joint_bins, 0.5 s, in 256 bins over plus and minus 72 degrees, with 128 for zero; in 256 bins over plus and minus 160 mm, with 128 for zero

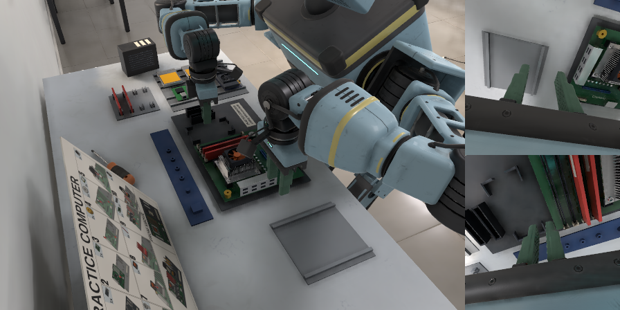R joints 117 31 -81 124 -89 98 -78, 390 -92 103, 0 0 -100, 16 99 0, 12. L joints 145 63 -98 135 107 -91 72, 361 254 162, 0 -1 -100, 1 -100 1, 39. Torso joints 354. Base. Camera 659 735 732, -29 -69 -66, -92 40 -2

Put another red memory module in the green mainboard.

125 146 129 123 125 128 138 32 128 128 128 128 128 128 128 90 128 128 128 128
